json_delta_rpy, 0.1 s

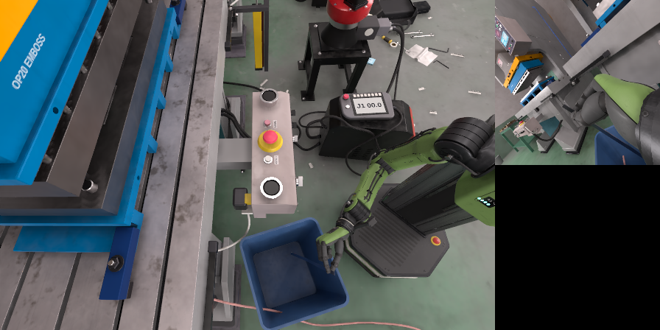R 532 -185 789, 77 61 -19, 64 -72 26, 0, tips 15 40 123, 17 51 125, 6 45 63, -10 43 56. Camera 704 -300 1654, -25 -35 -90, -72 69 -7

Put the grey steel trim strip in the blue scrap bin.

{"arm": {"position": {"x": 2.4, "y": -0.2, "z": -13.5}, "rotation": {"roll": 0.0, "pitch": 1.1, "yaw": -0.5}}}
